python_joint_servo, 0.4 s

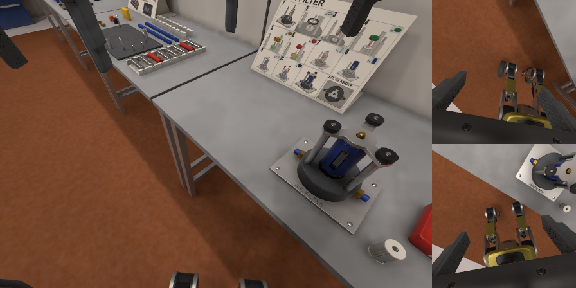R joints 116 20 -69 95 -60 115 -93, 338 -51 364, 0 0 -100, 0 -100 0, 110. L joints -16 134 43 113 -44 89 -134, 332 228 315, 0 0 -100, 0 -100 0, 110. Torso joints 405. Base. Head 5 50. Camera 117 6 424, 64 6 -77, 9 -100 0
right.servo_j([2.025, 0.347, -1.201, 1.655, -1.050, 2.010, -1.632])
right.gripper.move(0.110)
left.servo_j([-0.273, 2.339, 0.750, 1.980, -0.761, 1.558, -2.337])
left.gripper.move(0.110)
torso.move(0.405)
base.move(0.000, 0.000, 0.000)
head.move(0.086, 0.873)

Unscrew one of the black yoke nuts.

right.servo_j([2.025, 0.348, -1.201, 1.658, -1.049, 2.011, -1.630])
left.servo_j([-0.272, 2.339, 0.751, 1.981, -0.760, 1.557, -2.335])
base.move(0.017, -0.002, -0.246)
head.move(0.086, 0.871)
